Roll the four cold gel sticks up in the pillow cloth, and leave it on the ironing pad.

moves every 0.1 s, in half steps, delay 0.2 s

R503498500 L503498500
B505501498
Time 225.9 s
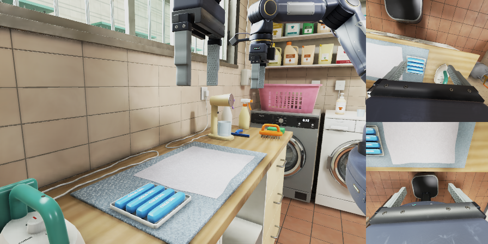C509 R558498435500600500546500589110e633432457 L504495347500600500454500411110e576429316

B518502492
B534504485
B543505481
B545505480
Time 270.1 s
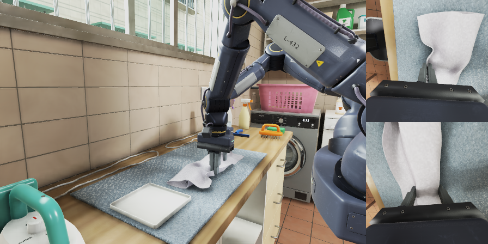C509 R532569465501600499415501552054e593466487 L524567425500600500414501552002e531450373

L501470501
L504464502
L506466503
L506468503
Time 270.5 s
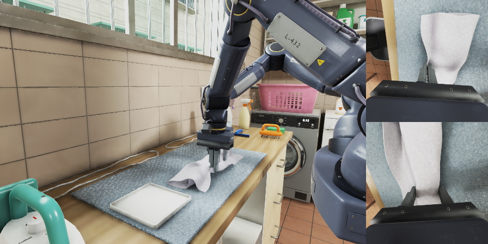C509 R532569465501600499415501552054e593466487 L523564426500600500414500552002e532449372

L506468503
L506468503
L506468503
L506470503
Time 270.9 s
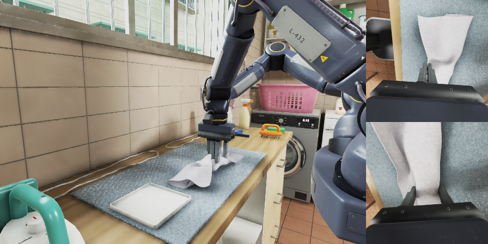C509 R532569465501600499415501552054e593466487 L524557426500600500414500552002e534446370

L504472504
L504482502
hold
hold
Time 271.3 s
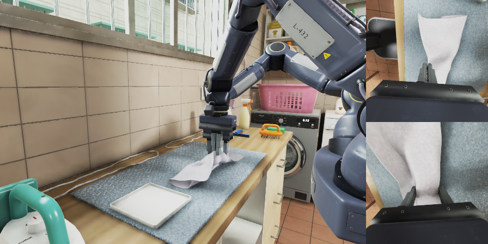C509 R532569465501600499415501552054e593466487 L525551428500600500414500552002e536443368

hold
hold
hold
hold
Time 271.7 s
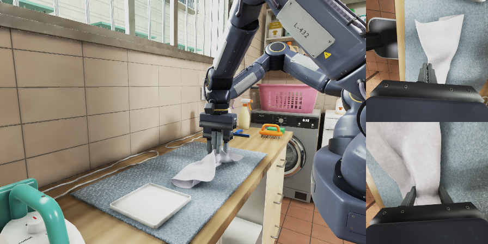C509 R532569465501600499415501552054e593466487 L525550428500600500414500552002e536443367

L506518492
L509540483
L508550479
L506546483
L503542489
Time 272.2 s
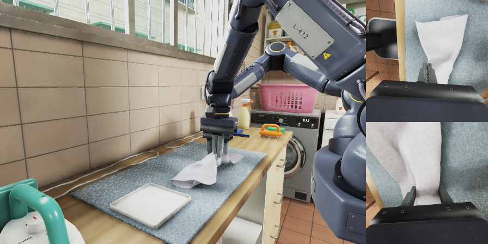C509 R532569465501600499415501552054e593466487 L526555426500600500414500552002e535444368

L500538492
L497536494
L499532496501500501514
L500518497
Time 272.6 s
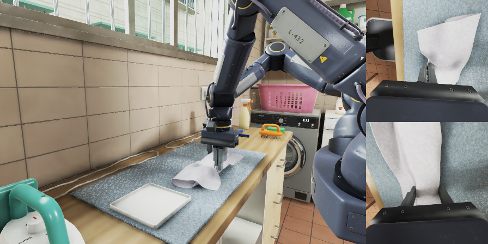C509 R532569465501600499415501552054e593466487 L527564423500600500414500552002e533447371

L501506499
hold
L501506499
hold
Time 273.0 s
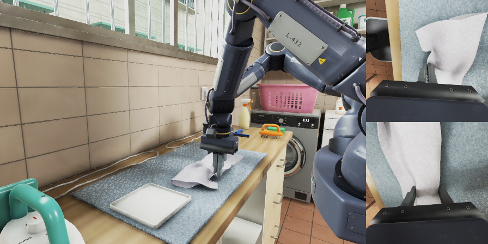C509 R532569465500600499415501552054e593466487 L526568423500600500414499552005e532449373

L503498497
L513500490
L523500484
L532500478e502492493
